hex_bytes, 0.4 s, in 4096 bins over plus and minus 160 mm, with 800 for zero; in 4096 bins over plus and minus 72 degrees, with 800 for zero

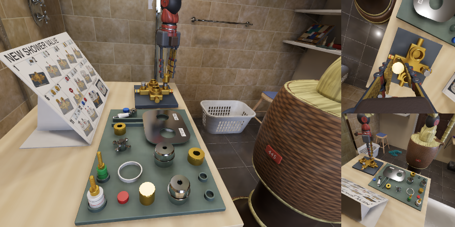R -1 248 783, 0 100 -1, -82 0 -57, 33. Camera 372, 4 51 86, 100 -8 0

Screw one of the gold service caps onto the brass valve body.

7F180C8218037FA800C92
